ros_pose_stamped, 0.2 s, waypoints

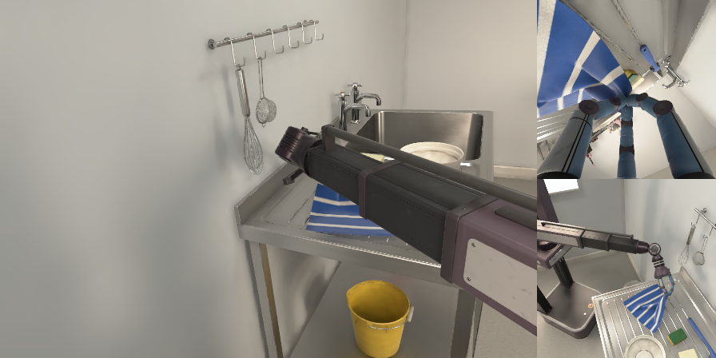R 899 -1 1012, 58 -57 -58, 57 -23 79, 2, tips 0 -8 146, 8 5 146, -7 5 146. Camera 48 365 1428, 89 -20 -42, -27 -96 -12
pose: {position: {x: 0.8993, y: -0.0015, z: 1.0125}, orientation: {x: 0.773, y: 0.439, z: 0.127, w: 0.441}}
gripper: {position: 0.0015}
thumb: {thumb_x: 0.0000, thumb_y: -0.0082, thumb_z: 0.1458}
index: {index_x: 0.0079, index_y: 0.0045, index_z: 0.1462}
middle: {middle_x: -0.0075, middle_y: 0.0051, middle_z: 0.1463}

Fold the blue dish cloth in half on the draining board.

pose: {position: {x: 0.8964, y: 0.0015, z: 1.0083}, orientation: {x: 0.783, y: 0.429, z: 0.132, w: 0.432}}
gripper: {position: 0.0072}
thumb: {thumb_x: 0.0000, thumb_y: 0.0072, thumb_z: 0.1369}
index: {index_x: -0.0127, index_y: -0.0069, index_z: 0.1316}
middle: {middle_x: 0.0120, middle_y: -0.0069, middle_z: 0.1316}
